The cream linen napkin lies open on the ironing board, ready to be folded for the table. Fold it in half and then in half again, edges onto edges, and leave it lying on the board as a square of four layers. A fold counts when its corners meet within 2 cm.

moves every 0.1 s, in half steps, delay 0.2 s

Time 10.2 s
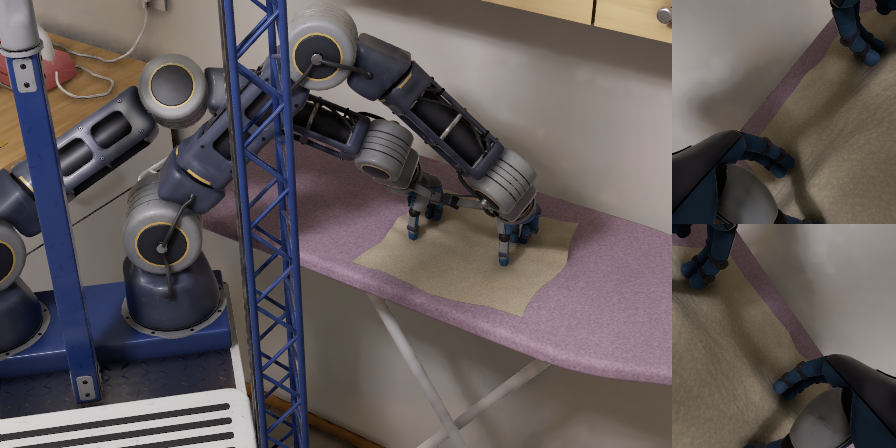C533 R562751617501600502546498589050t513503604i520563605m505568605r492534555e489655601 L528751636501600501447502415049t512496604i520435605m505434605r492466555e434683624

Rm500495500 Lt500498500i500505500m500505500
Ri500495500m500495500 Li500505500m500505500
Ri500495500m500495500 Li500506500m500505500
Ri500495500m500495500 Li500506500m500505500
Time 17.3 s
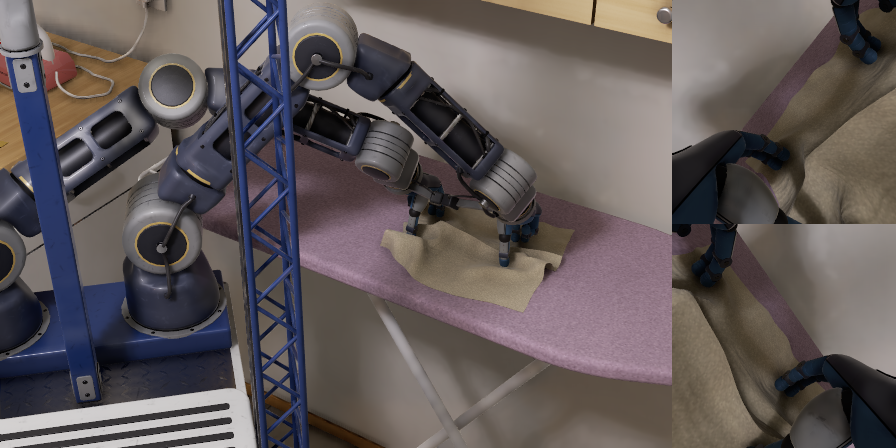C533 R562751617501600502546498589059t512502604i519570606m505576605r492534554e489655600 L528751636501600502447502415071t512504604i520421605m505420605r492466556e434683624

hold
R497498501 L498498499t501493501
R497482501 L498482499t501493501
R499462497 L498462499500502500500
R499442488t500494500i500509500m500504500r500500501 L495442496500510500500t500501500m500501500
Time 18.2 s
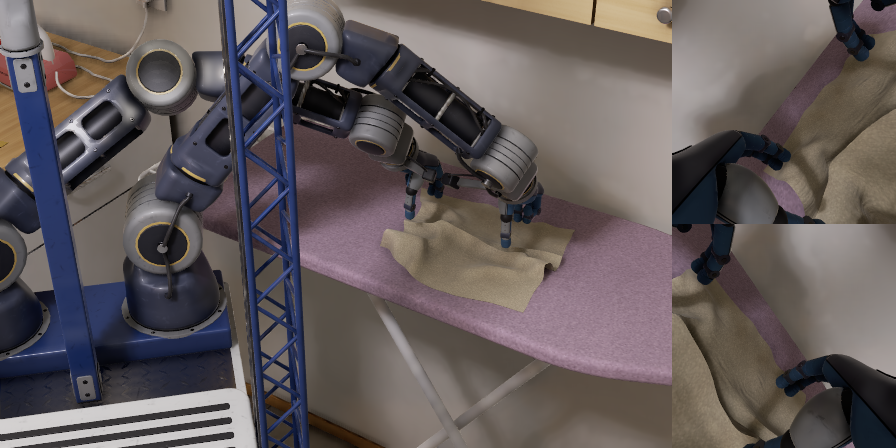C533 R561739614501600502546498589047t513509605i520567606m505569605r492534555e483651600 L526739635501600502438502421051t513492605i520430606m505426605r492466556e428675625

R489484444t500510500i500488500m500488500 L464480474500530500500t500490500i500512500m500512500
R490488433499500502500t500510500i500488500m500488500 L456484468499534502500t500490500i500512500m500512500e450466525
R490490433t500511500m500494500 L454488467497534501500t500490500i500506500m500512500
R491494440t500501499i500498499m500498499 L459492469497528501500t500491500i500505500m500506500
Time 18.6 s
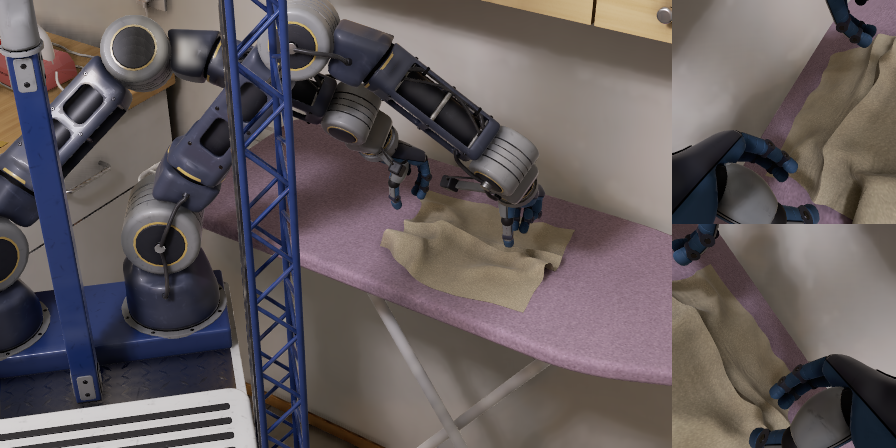C533 R560736602501600501547498588022t513520605i520555606m505555606r492534555e482650596 L518735630501600501422501438026t513481605i520444605m505441606r492466556e419667629

R491496449498500499500t501512496i499492498m500493497r500500499 L465496472499522502500t500496500m500504500
R491498454t500503500i500499500m500499500r500499500 L467496476499520502500i500501500
R492498461t501514496i499494498m500494498r500500499 L474496481500518500500t500495499i499504499m500504499r500500499
R495498478t502523490i499490496m499490495r500500497 L485498489500510500500t499498500i500501500m500501500r500501500
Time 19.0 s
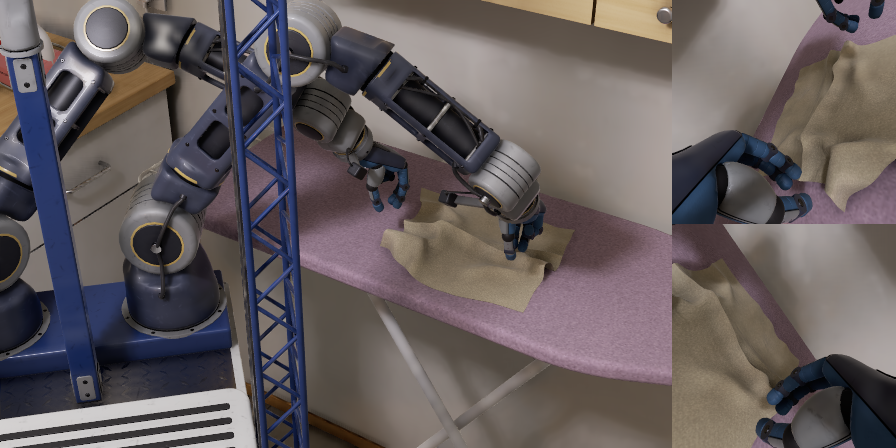C533 R558735591501600501547499588007t513529603i519548604m505549604r492534555e482650592 L510734624500600500412500453013t513474605i520448606m505448606r492466556e411662632

R497498492t500499500i501501500m500500501r500500501 Lr500501500
Rt499490504i501506502m500506503 Lm500499500r500500501
Rr500500502 L499498497
hold
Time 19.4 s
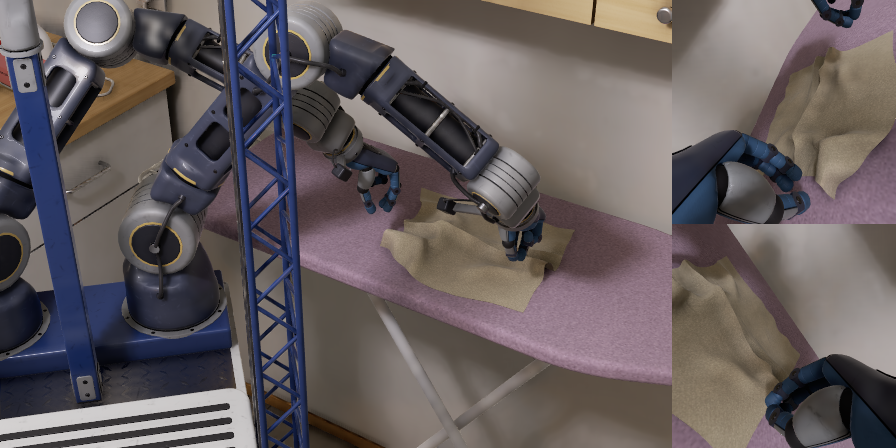C533 R557735588501600500547499588002t513534602i520548604m505548604r492534555e482650591 L509734623500600500410500457010t512472605i520449605m505449605r492467556e409661632

hold
hold
L499500497r500500499
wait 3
Le501508512
Le501524529
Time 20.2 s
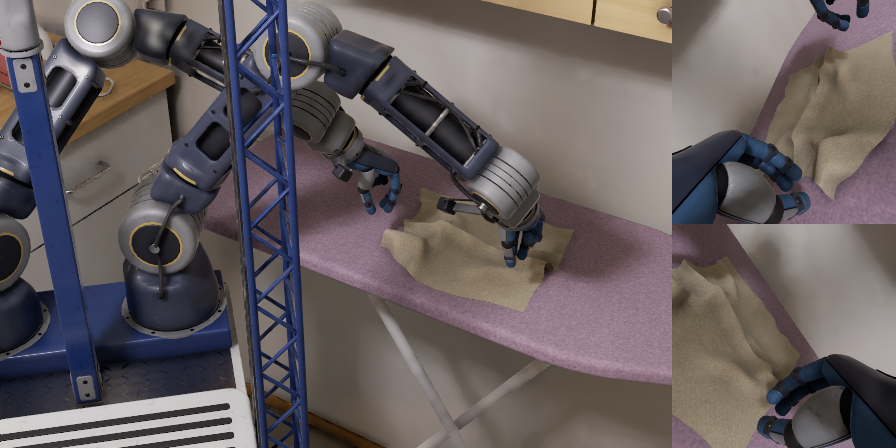C533 R557735588501600500547499588011t513528604i520551605m505551605r492534555e482650591 L509734623500600500410500457010t512472605i520449605m505449605r492466555e409661632

Le503538541
Le503544546
R499498497 Le505550545
L499498497e506554543
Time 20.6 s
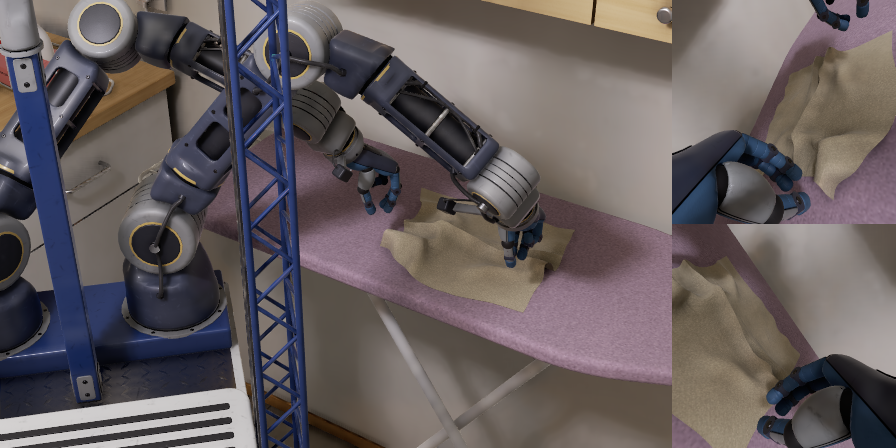C533 R557735588501600500547499588011t513528604i520551605m505551605r492534555e482650591 L509734623500600500410500457010t512472605i520449605m505449605r492466555e410668640

Le509558542
Le511560538
Le510564534
R499506497 L504508495500504500500e515562525
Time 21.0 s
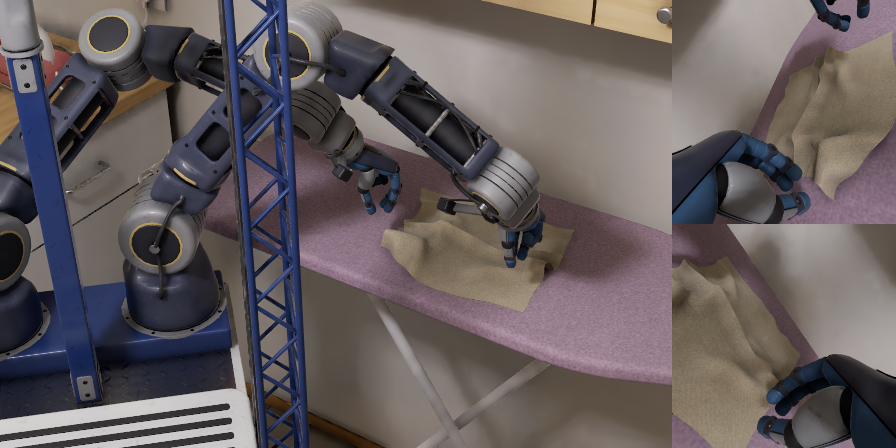C533 R557735588501600500547499588011t513528604i520551605m505551605r492534555e482650590 L509734623500600500410500457010t512472605i520449605m505449605r492466555e411680649

R497520496 L518526491500514500500e518550513
R497534496 L526540488500518500500e521538503
R500540496 L522544491500518500500e516534503
R500542496 L516544494500516500500e511532505
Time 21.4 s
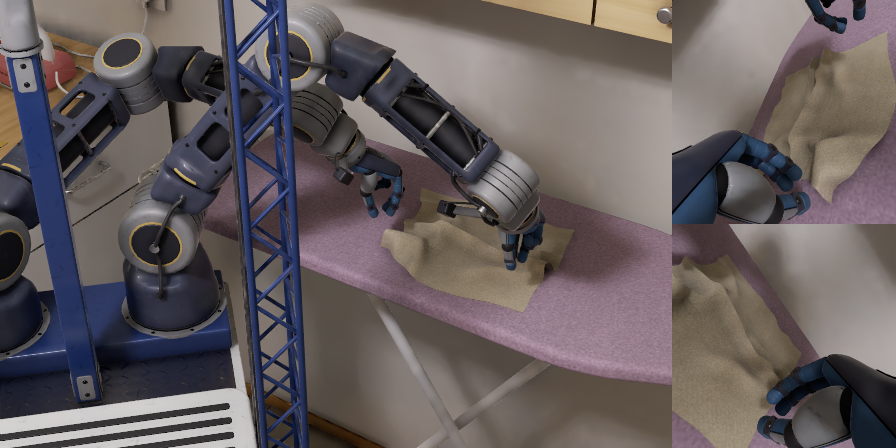C533 R557739588501600501547499588011t513528604i520551605m505551605r492534555e483652590 L512739621500600500407500464010t512472605i520449605m505449605r492466555e415692652

R499542497 L511546496500512500500e508530506
R499540497 L506542496500508500500e506526505
R499534497 L504534497e505522504
R499524497 L499524497e501512503
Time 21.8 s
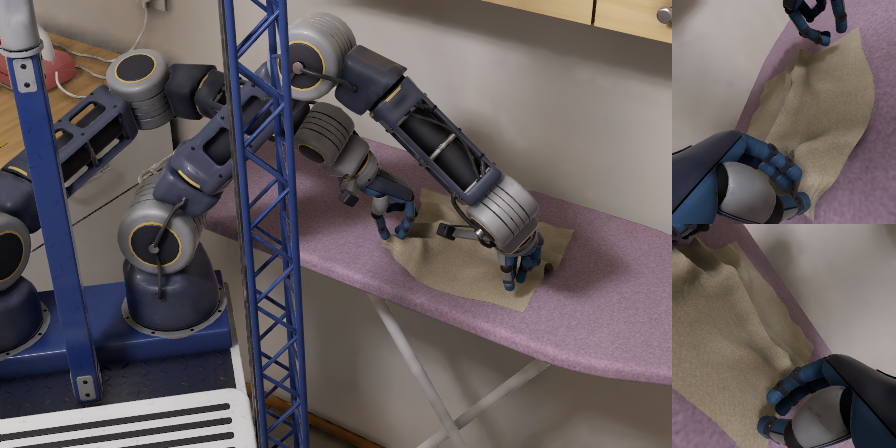C533 R557747588501600500547499588011t513528604i520551605m505551605r492534555e488655589 L515747621500600500404500473010t512472605i520449605m505449605r492466555e417698653

L493510497501496498500t501500500e499502502
R499506497 L487508494500492500500t501500500
L480508491499488502500
R497506496m501500500 L475508488501484503500
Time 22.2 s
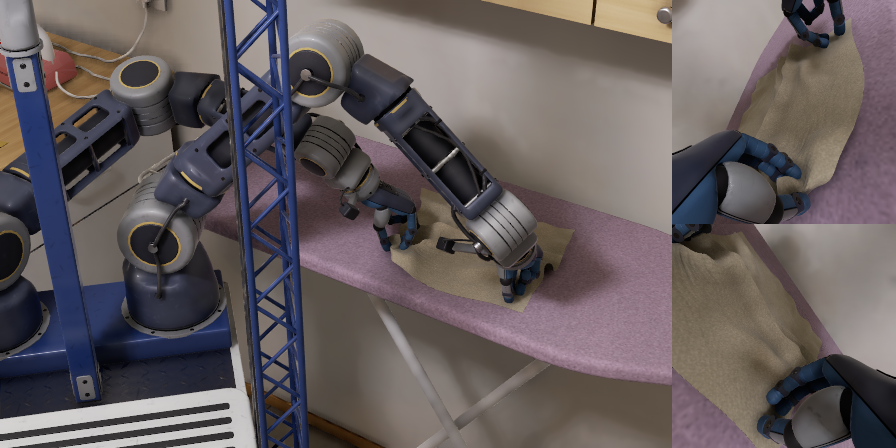C533 R558751587501600500547499588010t513528604i520551605m505551605r492534555e489656588 L515751621501600500404501472011t512472605i520448606m505449605r492466555e417699653

R495506496t499499500 L472508484501482503500i499504499
R496506494 L470508484499482502500i499506498
R496506494499500502500t498498501i500499500 L472508484499484502500i499507498
R494506493 L474508485501486503500i499507498
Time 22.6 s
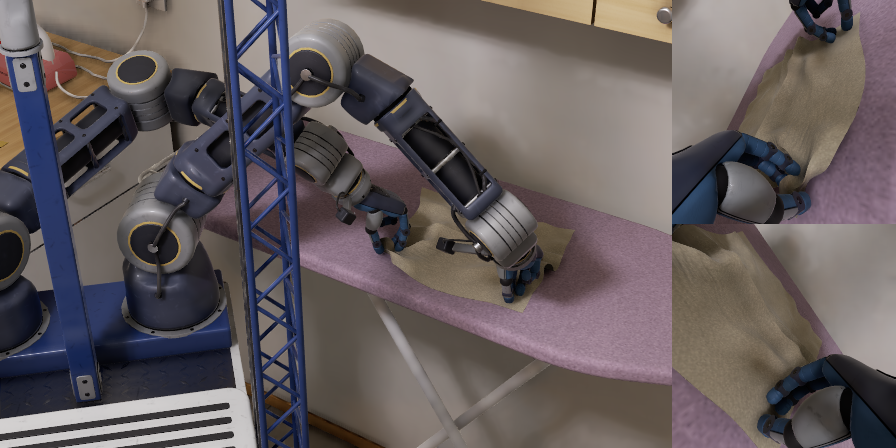C533 R557751587501600500547499588010t513529604i520552605m506551605r492534555e489656588 L511750618501600500408501461013t513472605i520445606m505449605r492466555e416696653

R494506490t499501500m499498500 L476508484500486504500i499507498
R491506487t500506498i499495499m499495499r500500498 L479508483500486504500
R490506484t501507497m499495498 L479508483500488504500i498508498
R492506480t501504499i499495499m500497499r500500497 L479508483499490502500e504502497
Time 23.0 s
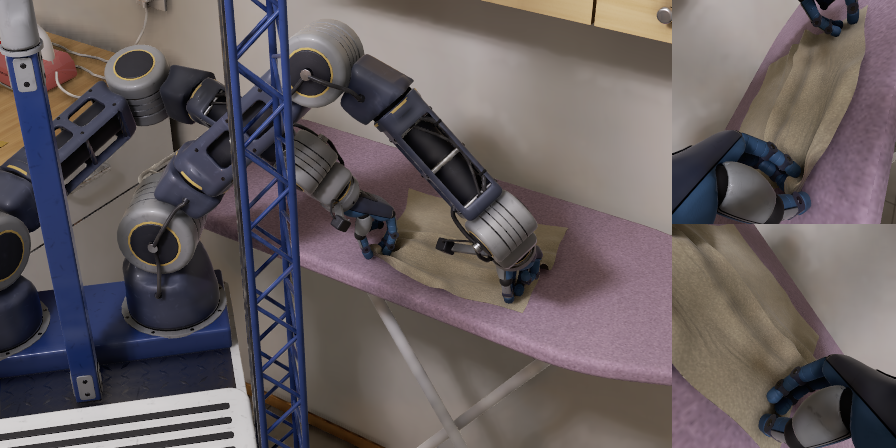C533 R557751586500600501547499588009t512530604i520553606m505550605r492534555e488656588 L507751616501600500413501451012t513472605i521446605m505449605r492466555e417693651

R491506478t500494502i500498500m500504501r500500501 L479508483499490502500i498508498
R490506475r500500502 L479508483500490504500i499509498
R488508474 L481508484500490504500i499510498
R488508474i499494498 L481508484498490504500i499511497
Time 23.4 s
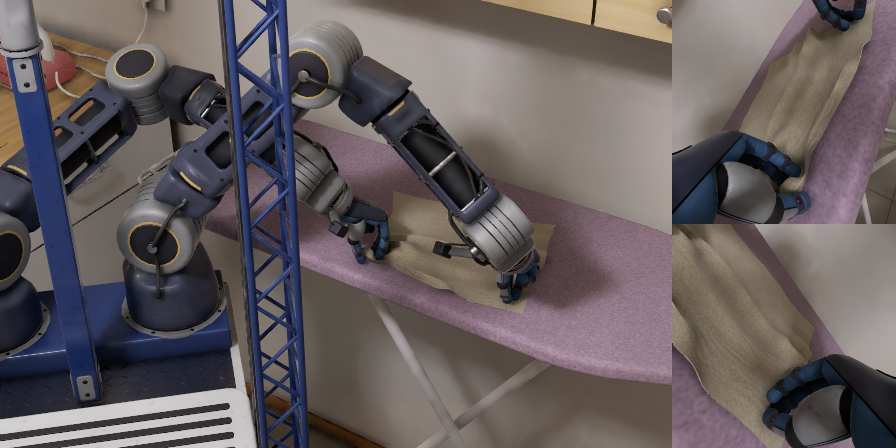C533 R555750583500600501547499588009t513531604i521555607m505550605r492534554e488656586 L503751612501600501417501444012t513472605i520446606m505449605r492466555e417692650

R487508472i498491498 L480508482499490502500i498512497e508510497
R488508474i497490497 L484508483501492503500e509516500
R493508481i497489497 L489508490i497511497
Ri497488497 Li497511496
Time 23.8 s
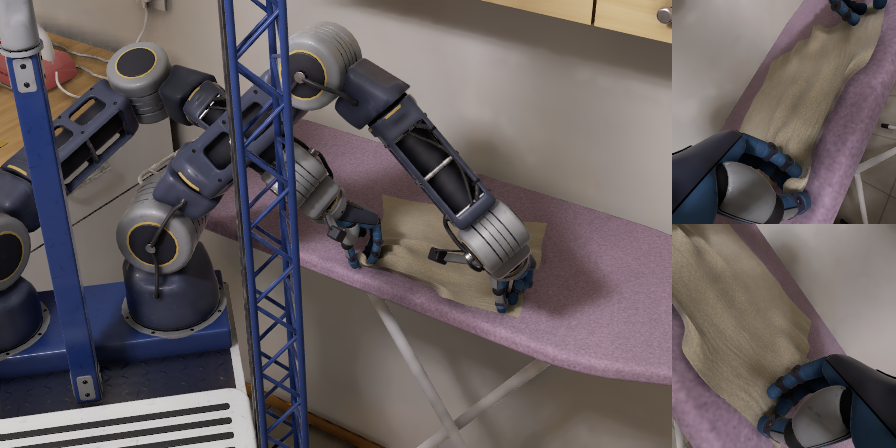C533 R553751580500600501546499589013t513528604i522556606m505551605r492534555e487655585 L501750610502600501421502438011t513472605i521448606m505449605r492466555e419693650

Rt499498500
Ri498491497
Ri498491497
hold
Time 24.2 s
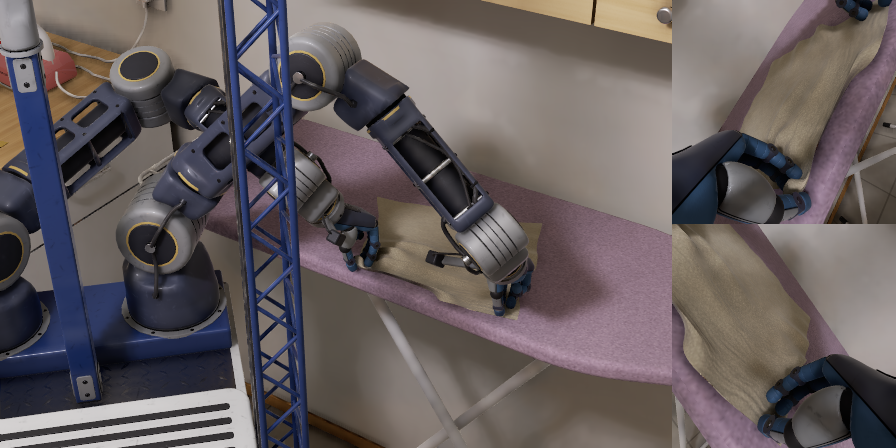C533 R553751579500600501546499589010t513529604i520552605m505551605r492534555e487655585 L501751609502600501421502438010t513472605i520450605m505449605r492466555e419693649

Rt499497501i500501501 Le503522508
Rt498496501i501506502 Lt499501500i499501499e506540512
Ri501506502m500499501 Lt498502500i500499500e506544512
R497494496 L498494499e504526506
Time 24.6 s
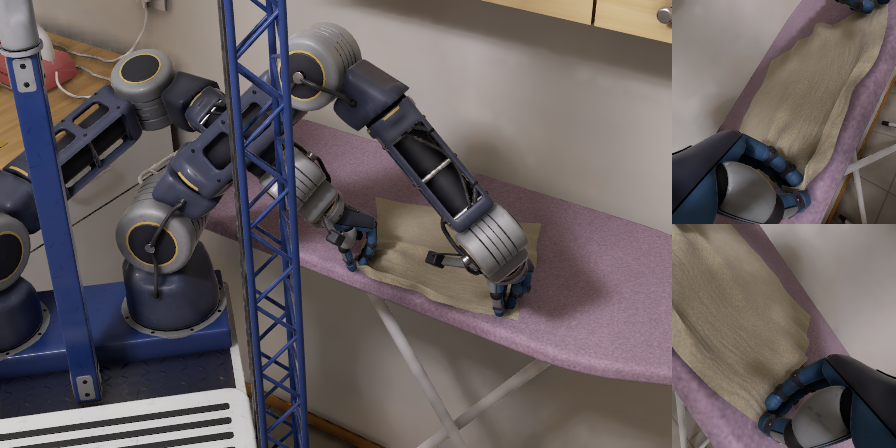C533 R553751579500600500547499589007t514530604i519547604m505552605r492534555e487655585 L500751609501600500421501438005t514471604i518456603m505449605r492466555e419697651

R498478499t498495502i501502501 L500478500i501498501e504512502
R500462504t499499501 L502462501500504500500i501496501e500512504
R501456507t501501500 L500454504500508500500t501500500i501495502e495518511
R500456509t501502499 L498456508500514500500t501500500e491520514
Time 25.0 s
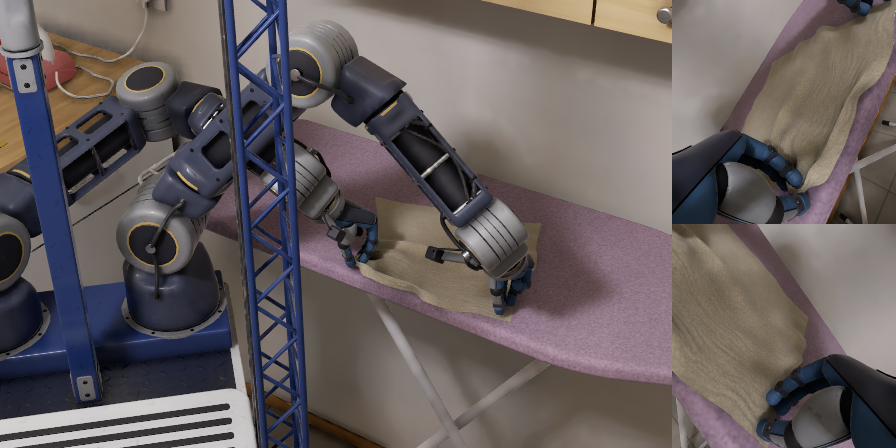C533 R553746580500600500547500588013t512526605i520551606m505551606r492534555e485654586 L500746609500600500420500440009t512473604i519453604m505449605r492466555e420702652

R502458510t501502499 L499460511500520500500i501497501e486514515
R503464512 L502466514500526500500e482502516
R503472512 L504472520500528500500e479498517
R502482510 L504482515500520500500e485502513
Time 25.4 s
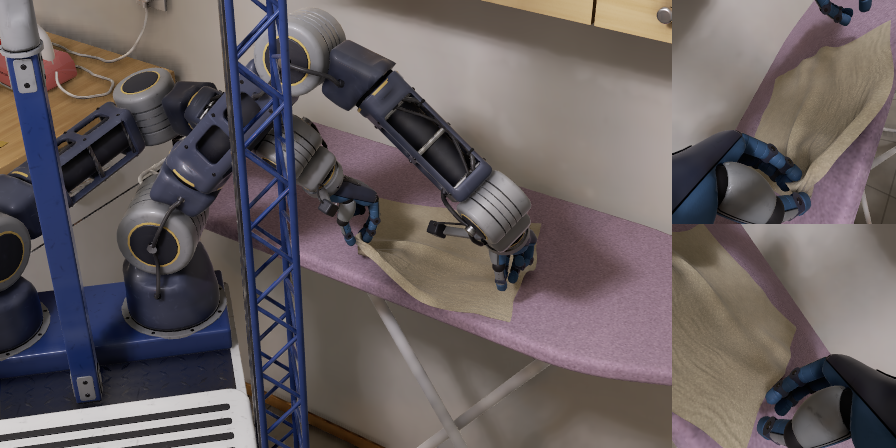C533 R554738582500600500547500588010t513528604i520551606m505551606r492534555e482651588 L501738612500600500413500451011t513472604i520449605m505449605r492466555e417704655

L502492505
hold
hold
hold
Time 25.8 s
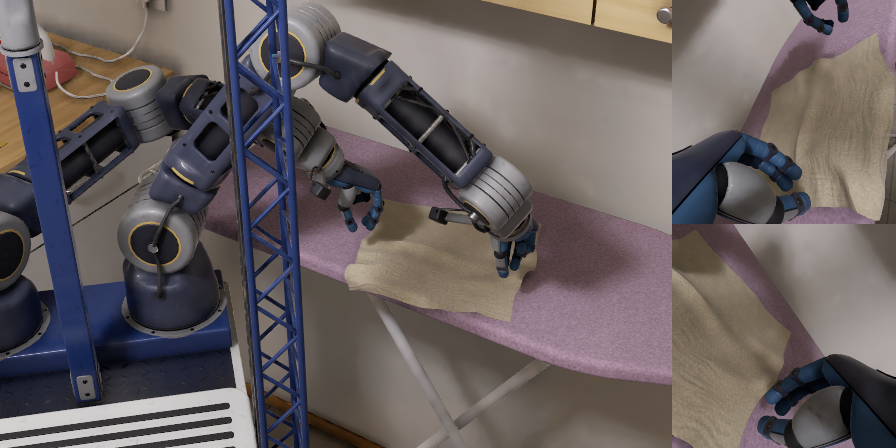C533 R554736583500600500547500588010t513528604i520551606m505551606r492534555e481650589 L501736614500600500409500459011t513472604i520449605m505449605r492466555e415704656

hold
hold
R499500497 L498500499
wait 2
R505498518 L505500513500492500500
R511498536500498500500 L510500531500482500500
R512498545 L512498539500478500500
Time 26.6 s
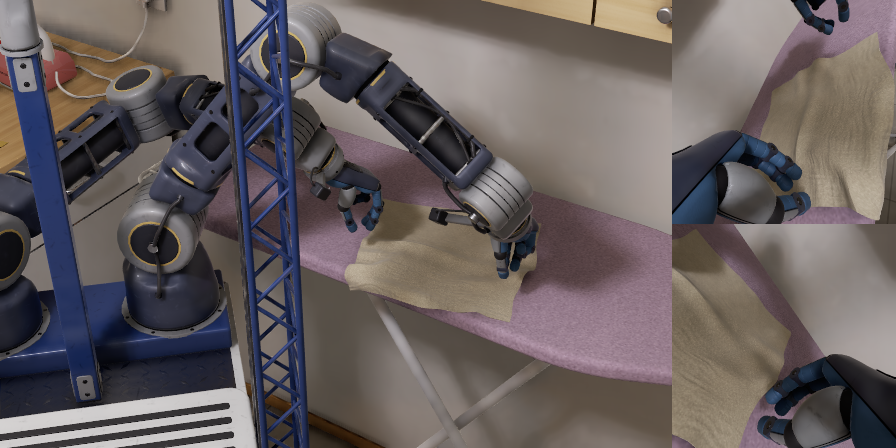C533 R555736585500600500547500588010t513528604i520551606m505551606r492534555e481650589 L502736615500600500410500457011t513472604i520449605m505449605r492466555e415704656

R513500548500498500500 L514498540501478498500e504500497
R517498561501496498500 L518498551501474498500e510502494
R521498577 L522498561500468500500e511500492
R521498581500496500500 L521498563500464500500e511496490
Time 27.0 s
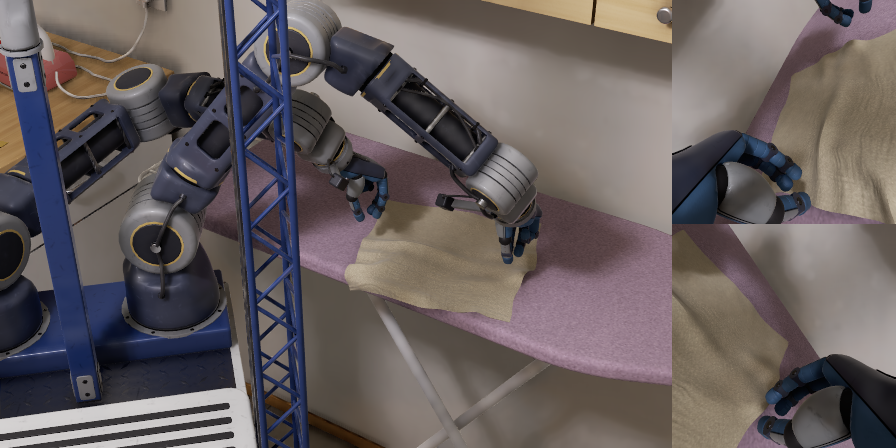C533 R558736596500600500545500589010t513528604i520551606m505551606r492534555e482650594 L505736625500600500419500442011t513472604i520449605m505449605r492466555e416704656

R522500579500494500500 L521500559502466501500e515498487
R522502579500494500500 L523502555503466499500
R520508583502494501500 L523508555501466498500
R519514582500494500500 L522514552500468500500
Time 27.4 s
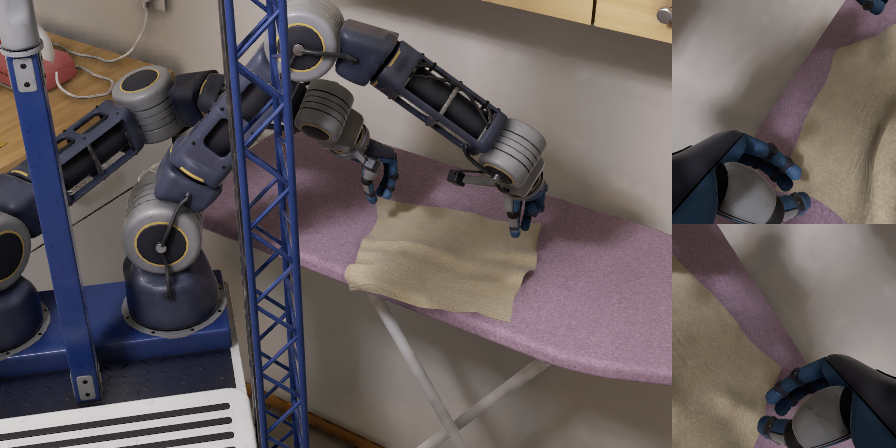C533 R563737614500600500541500591010t513528604i520551606m505551606r492534555e485652600 L510737638500600500437500423011t513472604i520449605m505449605r492466555e419703653

R519522576501496498500 L520522547500470500500
R514526560501496498500 L516526536501476498500
R510530540 L509530524503484499500e517526493
R504534520500498500500 L504536511502492501500e510528498
